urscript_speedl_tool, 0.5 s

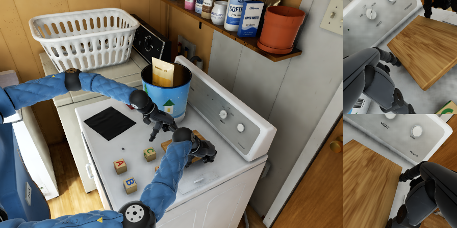R 136 730 609, -4 100 8, 90 0 43, 65, tips 16 -9 122, 29 101 125, 6 44 75, -13 40 67. L -6 728 732, -3 100 -9, -93 -6 -36, 70, tips 17 13 122, 29 -103 124, 6 -44 75, -13 -40 67. Camera 782, 2 64 77, 100 -3 0

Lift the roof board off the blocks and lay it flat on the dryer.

speedl(in_tool([-0.008, 0.000, 0.062, 0.00, 0.00, 0.00]), a=5) # right
rq_move(93) # right
set_thumb([0.003, 0.001, 0.000]) # right
set_index([0.000, 0.004, -0.002]) # right
set_middle([0.000, 0.000, 0.000]) # right
set_ring([0.000, 0.000, 0.000]) # right
speedl(in_tool([-0.006, -0.003, 0.063, 0.00, 0.00, 0.00]), a=5) # left
rq_move(68) # left
set_thumb([0.000, 0.000, 0.000]) # left
set_index([-0.001, 0.006, 0.001]) # left
set_middle([0.000, 0.000, 0.000]) # left
set_ring([0.000, 0.000, 0.000]) # left
